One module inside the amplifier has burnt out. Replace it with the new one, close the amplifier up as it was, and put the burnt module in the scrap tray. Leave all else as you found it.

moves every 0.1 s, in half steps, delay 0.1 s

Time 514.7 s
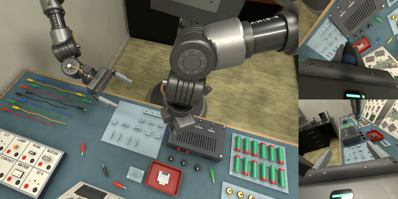C558 R475639340589525462460500408110e404581421 L518628301500600500531500405029e576537306

L502506500500502500500
L500506500500520500500
L500504500500542500500
L500504500500572500500
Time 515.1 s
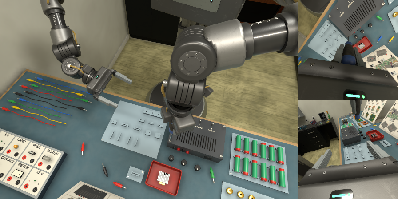C558 R475639340589525462460500408110e404581421 L518629301500600500524500403029e576538306

L500504500500594500500e493482507
L500504500500606500500e491478509
L500504500498610500500e491478511
L500504500500610500500e491480511
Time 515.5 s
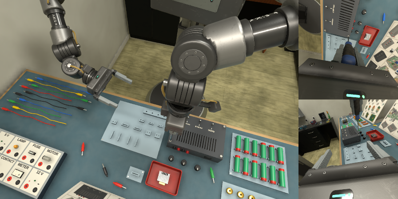C558 R475639340589525462460500408110e404581420 L518629301500600500462500407029e575535307

L500504498500610500500e491480511
L500504498500608500500e493484507
L500504498500610500500e498496502
L500504498498610500500e498498502
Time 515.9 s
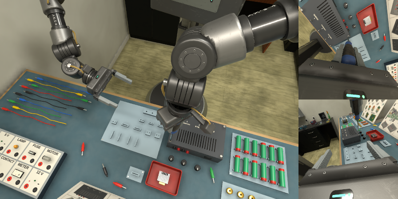C558 R475639340589525462460500408110e404581421 L519629301500600500410500457029e573531309

L498504498500610502500e500504498
L498504500500610502500
L498502500500610502500e500502498
L498502502500610502500e502504498
